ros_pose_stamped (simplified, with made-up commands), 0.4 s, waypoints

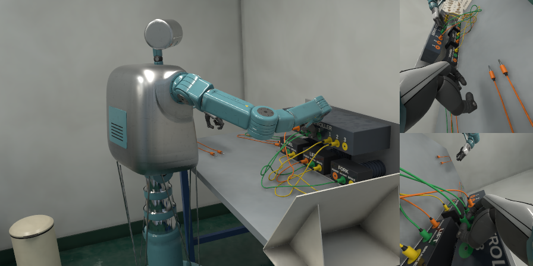R 541 -379 164, 44 14 -89, 20 95 24, 4, tips 20 33 107, 18 58 108, 7 46 63. L 448 161 112, 24 8 -97, -30 95 0, 13, tips 18 -27 107, 17 -66 108, 7 -44 74. Base. Camera -723 -1485 653, 52 81 -26, 83 -56 -7
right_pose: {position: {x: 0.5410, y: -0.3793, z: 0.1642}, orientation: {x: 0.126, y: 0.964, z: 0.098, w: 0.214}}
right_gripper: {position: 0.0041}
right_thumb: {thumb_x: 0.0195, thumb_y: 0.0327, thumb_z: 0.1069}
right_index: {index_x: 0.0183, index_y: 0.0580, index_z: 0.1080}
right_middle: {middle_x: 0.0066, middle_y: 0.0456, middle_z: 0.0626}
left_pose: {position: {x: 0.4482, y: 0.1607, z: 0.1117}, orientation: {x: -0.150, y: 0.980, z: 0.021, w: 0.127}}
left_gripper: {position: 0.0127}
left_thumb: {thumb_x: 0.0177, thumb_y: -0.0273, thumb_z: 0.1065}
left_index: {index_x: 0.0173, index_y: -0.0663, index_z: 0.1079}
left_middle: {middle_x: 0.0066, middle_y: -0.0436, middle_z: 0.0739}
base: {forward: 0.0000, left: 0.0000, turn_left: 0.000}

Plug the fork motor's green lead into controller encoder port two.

right_pose: {position: {x: 0.5505, y: -0.3844, z: 0.1653}, orientation: {x: 0.097, y: 0.965, z: 0.101, w: 0.220}}
right_gripper: {position: 0.0000}
right_thumb: {thumb_x: 0.0193, thumb_y: 0.0508, thumb_z: 0.0969}
right_index: {index_x: 0.0224, index_y: 0.0416, index_z: 0.0971}
right_middle: {middle_x: 0.0066, middle_y: 0.0456, middle_z: 0.0625}
left_pose: {position: {x: 0.4487, y: 0.1605, z: 0.1115}, orientation: {x: -0.150, y: 0.980, z: 0.021, w: 0.126}}
left_gripper: {position: 0.0121}
left_thumb: {thumb_x: 0.0177, thumb_y: -0.0274, thumb_z: 0.1065}
left_index: {index_x: 0.0172, index_y: -0.0662, index_z: 0.1078}
left_middle: {middle_x: 0.0066, middle_y: -0.0437, middle_z: 0.0741}
base: {forward: 0.0000, left: -0.0002, turn_left: 0.000}
